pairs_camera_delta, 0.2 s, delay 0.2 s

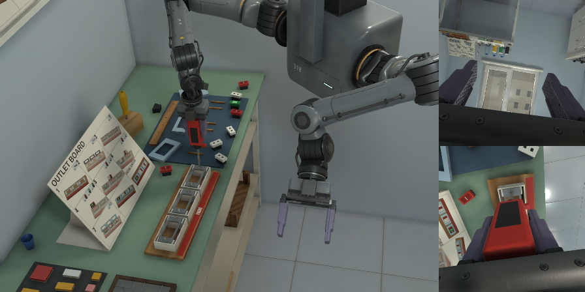R -79 -48 1995, 7 79 61, 97 10 -23, 46. L 189 197 1317, -19 92 -34, 96 11 -24, 94. Base. Camera 1403, -7 -78 -62

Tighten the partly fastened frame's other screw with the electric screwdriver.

R: position x=-1 y=-7 z=-8 rotation rx=-0.6 ry=-3.4 rz=-2.8 grip=-9 | L: position x=+0 y=+0 z=+0 | base forward=+0 left=+0 turn_left=+0.0
